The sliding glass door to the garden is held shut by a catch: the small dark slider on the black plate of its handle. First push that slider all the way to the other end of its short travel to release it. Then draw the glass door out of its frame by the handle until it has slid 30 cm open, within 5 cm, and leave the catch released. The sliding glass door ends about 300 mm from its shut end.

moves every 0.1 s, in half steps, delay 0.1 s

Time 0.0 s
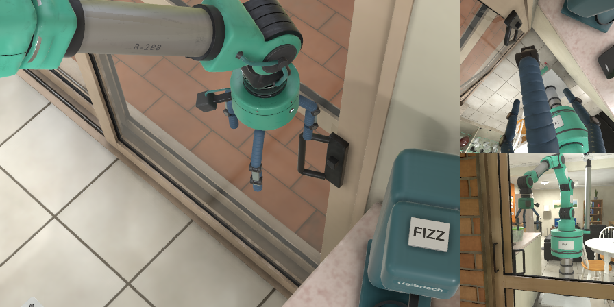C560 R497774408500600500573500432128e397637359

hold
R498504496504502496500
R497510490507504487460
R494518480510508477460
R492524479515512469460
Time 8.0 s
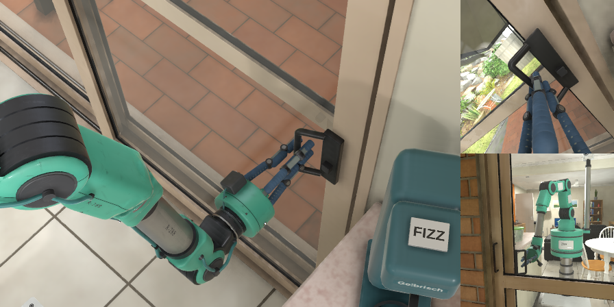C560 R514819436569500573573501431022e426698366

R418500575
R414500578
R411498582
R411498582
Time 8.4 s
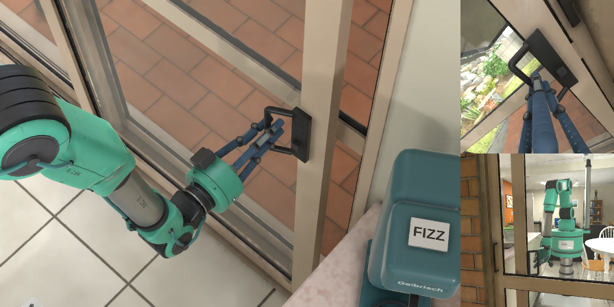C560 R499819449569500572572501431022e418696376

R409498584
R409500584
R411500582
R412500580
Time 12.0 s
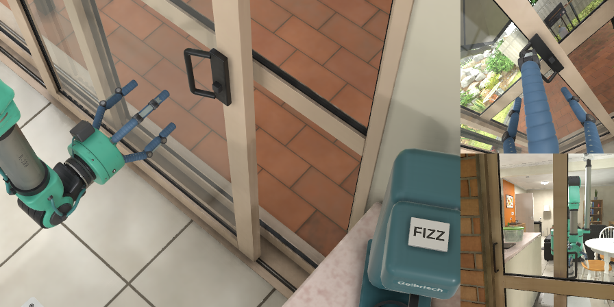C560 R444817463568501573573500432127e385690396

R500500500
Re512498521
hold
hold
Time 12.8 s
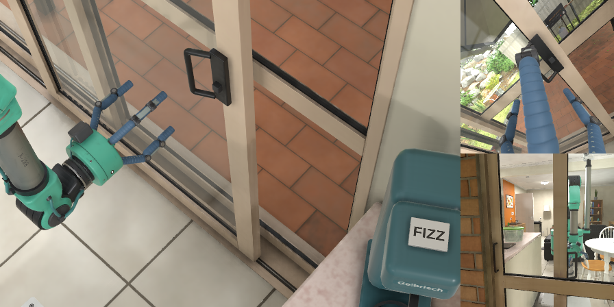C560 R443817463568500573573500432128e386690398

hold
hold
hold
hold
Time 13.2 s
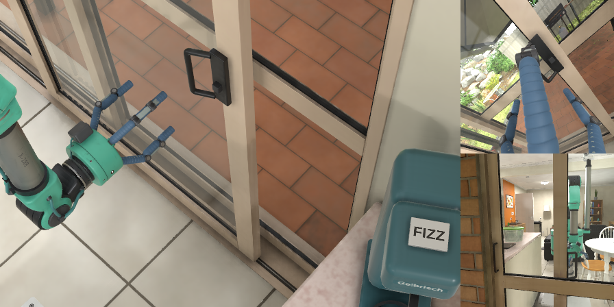C560 R443817463568500573573500432128e386690398

hold
hold
hold
hold
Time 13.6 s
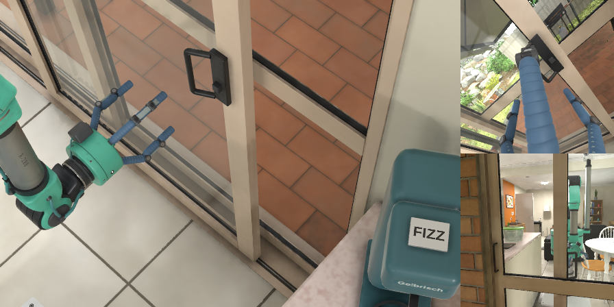C560 R443817463568500573573500432128e386690398

done
